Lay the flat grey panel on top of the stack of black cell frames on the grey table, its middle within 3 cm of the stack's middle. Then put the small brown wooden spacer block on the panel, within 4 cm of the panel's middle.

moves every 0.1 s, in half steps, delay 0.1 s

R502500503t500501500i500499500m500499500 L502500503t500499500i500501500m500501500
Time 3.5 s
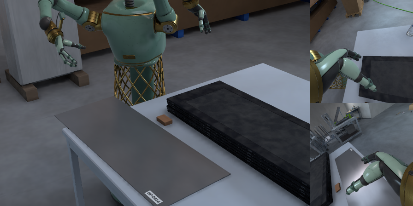C527 R419652658588546492476530408081t513490603i518589604m503590605e378614737 L544637674522588458465467412081t513510603i518411604m503411605e495597718

R498504501t500509501i500491501m500491500 L501502504498500501500t500491501i500509501m500509500
R493512500503502498500t500511501i500487501m500488500 L499504506498502504500t500489501i500513501m500512500
R486524501507504493500t500515501i500486501m500488500 L499504508496504508500t500485501i500514501m500512500
R476536500510506490500t500512500i500488500m500488500 L497506512494506512500t500488500i500512500m500512500
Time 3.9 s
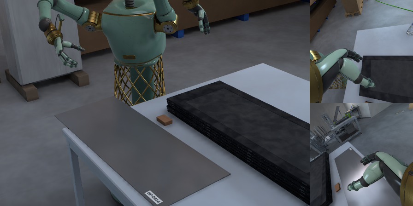C527 R417654657589545492476532409069t513498604i518579605m503580605e378615737 L543638675519588457464466413069t513502604i518421605m503420605e495597719

R464552498513510488500t500512500i500489500m500488500 L496510518491508519500t500488500i500511500m500512500
R455566495517512486500t500505500i500498500m500498500 L494514522489510523500t500495500i500502500m500502500
R449576497522514482500t501520498i500489499m500493499 L491516526486512525500t501481498i500511499m500507499
R444582501526516481500t500502500i500498500m500499500 L491518526485514528500t500498500i500502500m500501500e514490529
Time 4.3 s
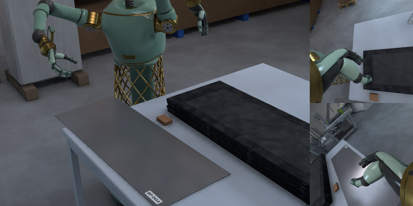C527 R409666656593536490473545415047t513510605i518569606m503571605e374622734 L541640678504586450465454419047t513490605i518431606m503429605e497594725

R441580503526518481500t501517497i500487498m500492499 L491518526487514529500t501483497i500513498m500508499e502496513
R441578508526518481500t500494500i500502500m500498500 L491518526485514530500t499505500i500498500m500502500e495500504
R443576514527518483500 L490518527485514530500e497500500
R446572517527518483500 L490520527485514530500e505500496
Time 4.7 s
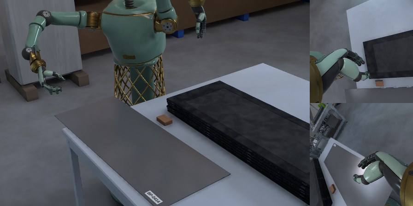C527 R394686657596522483472568432034t513517604i518563605m503565605e371636730 L538644684476576440470436430034t513482604i518437605m503435605e498592731

R450564523528518485500 L493520527485516530500e512498496
R454560528528520485500 L493520527485516530500e518498494
R459558532528520485500 L493520527485514530500e521498492
R463554534529518486500 L491522526487514529500e526498491
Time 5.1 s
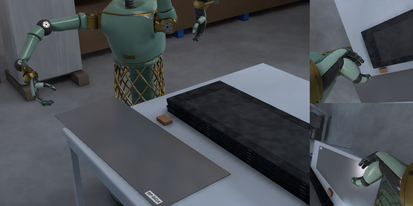C527 R384698662595515474473582450040t513513604i518565605m503566605e371643729 L535647689455563436478423440039t512486604i518435605m503434605e501592731

R470552537529520486500 L490522524487516529500e533498491
R475554538529520486500 L490522524485516530500e537500490
R479552540531520488500 L491522526485514530500e542502490
R485552540531520488500 L490522527487514529500e545504490
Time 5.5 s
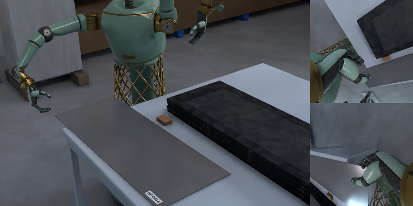C527 R376711670592511462479595477040t513513604i518565605m503566605e370653729 L531652695434540437493412453039t512486604i518435605m503434605e510591729

R492550540528520487500 L490520524487514529500e545504490
R495548538526518489500 L491518521487514527500e545506487
R496540532523514491500 L493518517489512523500e538508485
R499532526519512492500 L493514515493508517500e529510482
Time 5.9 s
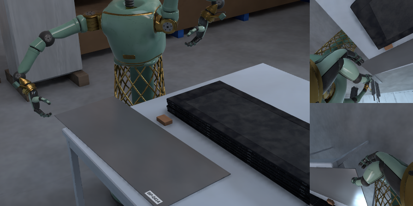C527 R374722678587511452486599498040t513513604i518565605m503566605e371659730 L528655699421519441507408462039t512486604i518435605m503434605e520593728

R501522519514510495500 L495510511494506512500e518510480
R502514513508506497500 L497506510496504508500e512508482
R500508507504502499500 L499504506498502504500e506506488
R501502504
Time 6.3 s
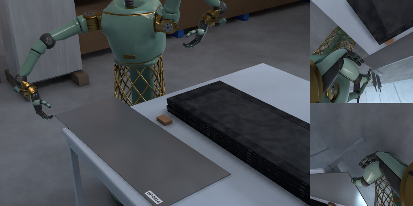C527 R374725680585512448490599506040t513513604i518565605m503566605e371660731 L527656701419512443512407464039t512486604i518435605m503434605e523594725

R502498503500500500500
hold
hold
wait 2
R505498504 L504502505
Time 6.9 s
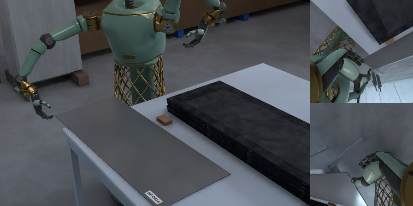C527 R373725680585512448490599506040t513513604i518565605m503566605e371661731 L527656701419511443512407465039t512486604i518435605m503434605e523594725

hold
hold
hold
R509498499t500501500i500499500
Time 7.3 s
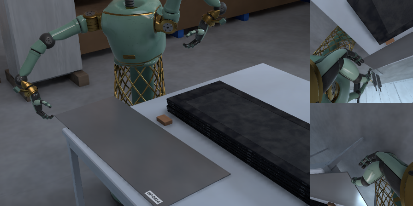C527 R374725681585512448490599506040t513513604i518565605m503566605e370660731 L527656701419511443512407465039t512486604i518435605m503434605e524594725

R517500493i500500501
R529500486t500506500i500496500m500499500
R542500480t500502500i500498500m500497500
R547502476t500508500i500494499
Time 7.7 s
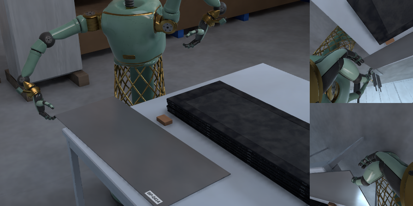C527 R380726677585512449490599506035t513516604i518563606m503565605e371658729 L527656701419512443512407465039t512486604i518435605m503434605e524594725

R547502476t500500501i500499500
R547502476t500499500i500501500
R544502478500502500500i500502500
R533500484
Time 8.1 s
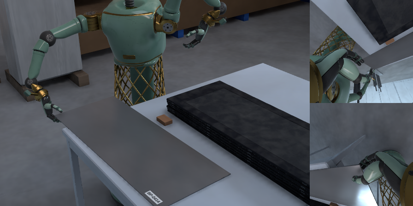C527 R389726672585512448490599506034t513517604i518562605m504563605e373656726 L528657701419512443512407465039t512486604i518435605m503434605e524594725

R520498490
R510500497
hold
R501500502 L501500502
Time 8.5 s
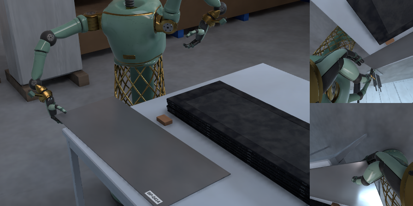C527 R392726670584512448490599506034t513516604i518562605m504563605e374656725 L528657701419511443512407465039t512486604i518435605m503434605e524594725

Rt500504500i500496500m500497500
Rt500505500m500496500
Ri500495500m500496500
Rt500504500i500495500m500496500
Rt500503500i500495500m500496500
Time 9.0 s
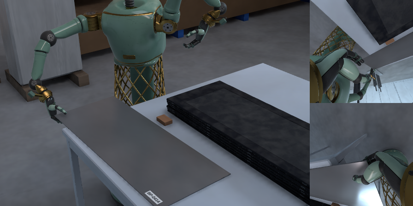C527 R392726670584512448490599506026t513520604i518558605m504559605e374656725 L528657701419511443512407465039t512486604i518435605m503434605e524594725

Rt500503500i500495500m500496500
Rt500503500i500495500m500496500
Rt499503500i500495500m500496500
Rt499503500i500495500m500496500
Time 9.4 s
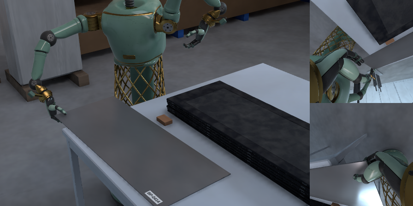C527 R392726670584512448490599506017t513523604i518552605m504554605e374656725 L528657701419511443512407465039t512486604i518435605m503434605e524594725

Rt500504500i500495500m500496500
Rt500504500i500495500m500496500
Rt500504500i500495500m500496500
Rt500504500i500495500m500496500
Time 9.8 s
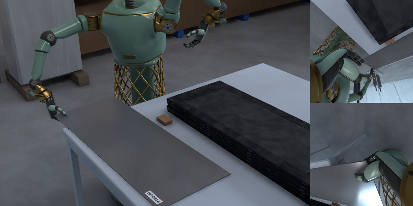C527 R392726670584512448490599506008t513528604i518546606m504550605e374656725 L528657701419511443512407465039t512486604i518435605m503434605e524594725

Rt500504500i500496500m500496500
Rt500499500m500496500
Rt500499500m500495500
Rt501508497i499493497m500499499
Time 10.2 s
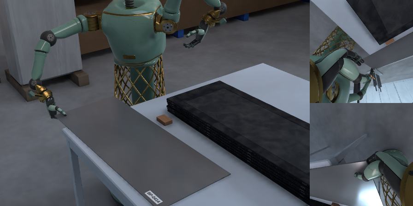C527 R392727670584512448490599506003t513528605i518543606m504544605e374656725 L528657701419511443512407465039t512486604i518435605m503434605e524594725

Rt503524490i498483492m500495496
Rt505536480i497475486m501491494
Rt506538476i497473483m501489493
Rt505536477
hold
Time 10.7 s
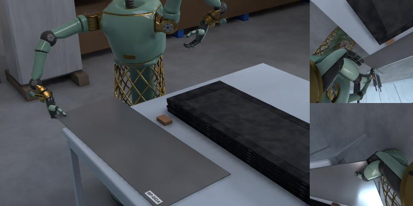C527 R392726670584512448490599506000t513532604i518542605m504543604e374656725 L528657701419511443512407465039t512486604i518435605m503434605e524594725

hold
Rm502490494
hold
hold
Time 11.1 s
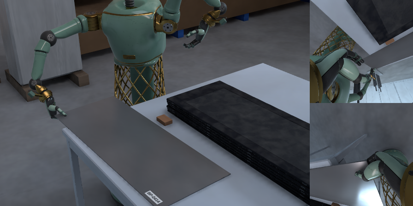C527 R392726670584512448490599506000t513532604i518542605m503543603e374656725 L528657701419511443512407465039t512486604i518435605m503434605e524594725

hold
hold
hold
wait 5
R502490503
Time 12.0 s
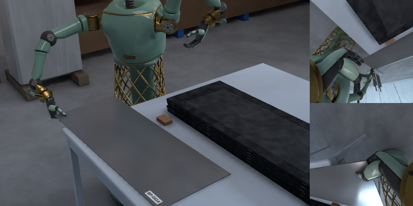C527 R392726670584512448490599507000t513532604i518542605m507543603e374656725 L528657701419511443512407465039t512486604i518435605m503434605e524594725

R507478503501500502500
R513456501504498502500t506535478i496471482
R518434502504498502500
R527420500505498504500
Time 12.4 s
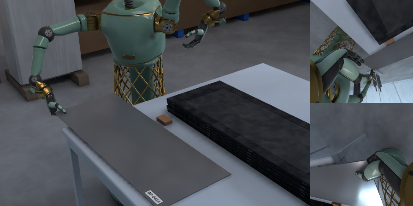C527 R393721670585515449488599509000t513534603i518543606m507544604e373650725 L527656701419512443512407464039t512486604i518435605m503434605e524594725

R534408500508498504500t505533479i496470481m497487493
R540408498507498503500
R544416496507500503500
R551422495508500501500 L501500502
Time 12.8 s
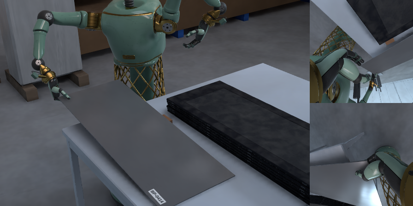C527 R400703670584520450485598515000t513534603i518543606m505544604e374633727 L528656701419511443512407465039t512486604i518435605m503434605e524594725

R556424496508500501500t506533479m500488493
R562428497506500501500
R564430496506502501500
R565432495506502501500m502489494
